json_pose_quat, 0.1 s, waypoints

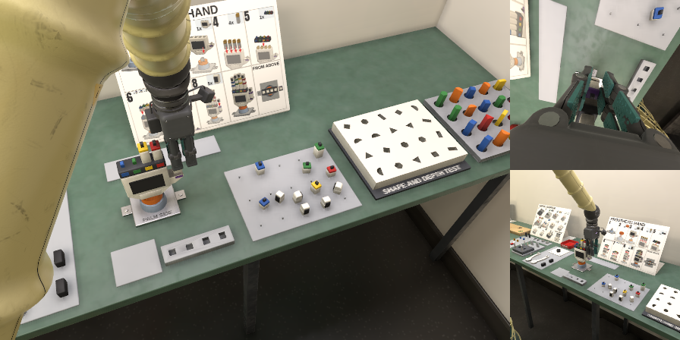R 719 -391 131, -1 0 -100, -95 -30 1, 20. Base. Camera 185 -496 751, 62 -5 -78, -6 -100 2
{"arm": {"position": [0.719, -0.391, 0.131], "rotation": [0.004, 0.806, -0.591, -0.002], "gripper": 0.020}, "base": [0.000, 0.000, 0.000]}

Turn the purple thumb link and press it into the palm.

{"arm": {"position": [0.719, -0.391, 0.129], "rotation": [0.005, 0.807, -0.591, -0.001], "gripper": 0.012}}
